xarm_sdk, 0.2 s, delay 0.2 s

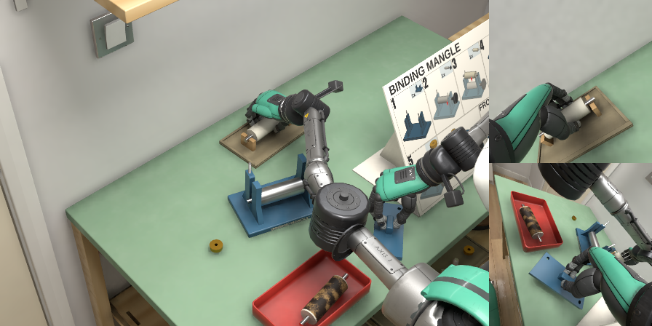R 376 10 900, 0 0 -100, 76 65 0, 9, tips 17 32 125, 23 56 126, 6 55 124, -10 43 56, -22 42 51. L 783 -63 852, 26 -10 -96, -97 1 -26, 26, tips 17 -25 124, 22 -67 125, 5 -66 125, -12 -65 122, -28 -65 109. Base. Camera -108 850 1967, 52 -49 -70, -68 -74 1
right.set_servo_cartesian([375.8, 9.8, 899.5, -179.8, 0.0, 130.2])
right.set_gripper_position(77)
right.move_thumb(17.4, 31.7, 125.3)
right.move_index(23.2, 55.6, 126.1)
right.move_middle(6.3, 55.3, 123.6)
right.move_ring(-10.3, 42.9, 55.6)
right.move_little(-21.9, 41.9, 50.8)
left.set_servo_cartesian([782.6, -62.5, 852.2, -165.0, -5.3, -92.1])
left.set_gripper_position(231)
left.move_thumb(16.9, -25.4, 124.4)
left.move_index(21.7, -67.1, 125.4)
left.move_middle(4.5, -65.8, 125.3)
left.move_ring(-12.5, -65.4, 122.0)
left.move_little(-27.5, -65.3, 109.2)
base.move(0.0, 0.0, 0.0)

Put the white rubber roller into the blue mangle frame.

right.set_servo_cartesian([375.6, 9.8, 900.5, -179.8, 0.0, 130.2])
right.set_gripper_position(0)
right.move_thumb(19.8, 51.7, 118.4)
right.move_index(20.7, 41.2, 120.1)
right.move_middle(5.8, 50.0, 121.0)
right.move_ring(-10.6, 42.8, 55.7)
right.move_little(-21.3, 41.3, 51.2)
left.set_servo_cartesian([781.8, -63.0, 858.1, -165.0, -5.4, -92.0])
left.set_gripper_position(103)
left.move_thumb(16.9, -60.4, 110.4)
left.move_index(20.6, -47.2, 118.4)
left.move_middle(4.8, -56.5, 122.2)
left.move_ring(-12.1, -60.9, 120.5)
left.move_little(-26.8, -63.1, 108.5)
base.move(0.1, 0.0, 0.0)
